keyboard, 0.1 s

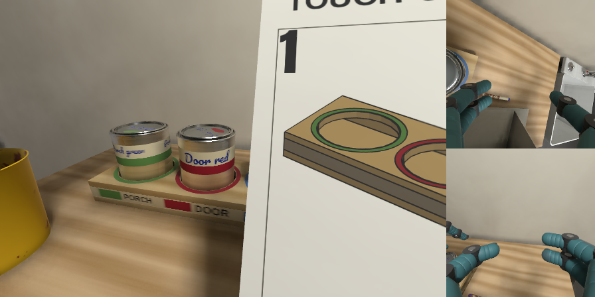R 421 -152 117, 4 34 94, 100 -1 -4, 52, tips 0 -35 133, 12 34 134, -12 34 134. L 220 -52 227, 50 83 26, 86 -51 0, 80, tips 0 49 145, 12 -48 147, -12 -48 146. Base. Head 28 22. Camera 214, 0 37 93, 100 0 0

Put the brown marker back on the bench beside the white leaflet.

L> x1
